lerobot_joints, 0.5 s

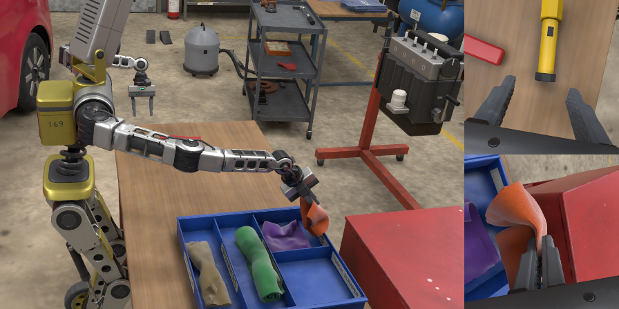R joints 83 32 -91 35 87 -42 -85, 731 -367 158, 65 0 -76, 76 1 65, 4. L joints 106 112 -116 114 102 -81 -89, 249 430 117, 1 -37 -93, -100 0 -1, 60. Torso joints 433. Base. Camera 67 -1705 1130, 24 84 -49, 97 -23 7
{"right_j1.pos": 83.0, "right_j2.pos": 32.1, "right_j3.pos": -91.0, "right_j4.pos": 35.4, "right_j5.pos": 87.1, "right_j6.pos": -42.4, "right_j7.pos": -85.5, "right_grip.pos": 4, "left_j1.pos": 105.9, "left_j2.pos": 111.9, "left_j3.pos": -115.8, "left_j4.pos": 113.5, "left_j5.pos": 102.1, "left_j6.pos": -81.1, "left_j7.pos": -89.4, "left_grip.pos": 54, "t1.pos": 433.4, "forward.pos": 0.0, "left.pos": 0.0, "turn_left.pos": 0.0}

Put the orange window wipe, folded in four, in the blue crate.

{"right_j1.pos": 81.7, "right_j2.pos": 35.5, "right_j3.pos": -94.9, "right_j4.pos": 41.7, "right_j5.pos": 87.1, "right_j6.pos": -42.6, "right_j7.pos": -81.0, "right_grip.pos": 2, "left_j1.pos": 105.8, "left_j2.pos": 111.8, "left_j3.pos": -116.0, "left_j4.pos": 113.5, "left_j5.pos": 102.1, "left_j6.pos": -80.8, "left_j7.pos": -89.5, "left_grip.pos": 54, "t1.pos": 434.4, "forward.pos": -0.2, "left.pos": 0.0, "turn_left.pos": 0.0}
